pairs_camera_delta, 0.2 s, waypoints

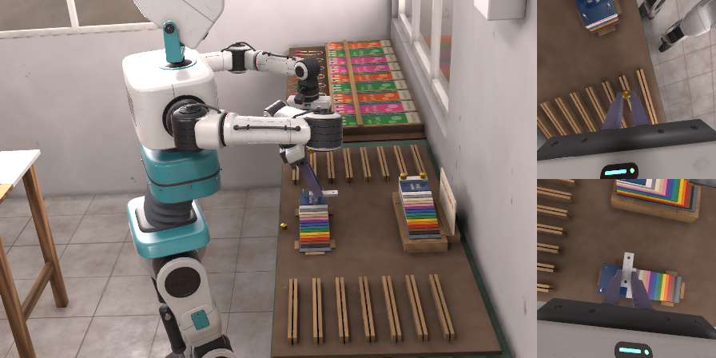R 139 33 1955, 44 80 40, -2 46 -89, 21. L 134 -99 2162, 7 89 46, -97 -4 23, 17. Base. Camera 1039, -7 -89 -46

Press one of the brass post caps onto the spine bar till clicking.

R: position x=-22 y=-10 z=+23 rotation rx=+0.1 ry=+0.7 rz=+0.6 grip=-21 | L: position x=+2 y=+1 z=-4 rotation rx=-0.5 ry=-6.2 rz=-3.2 grip=-17 | base forward=+0 left=+0 turn_left=+0.0
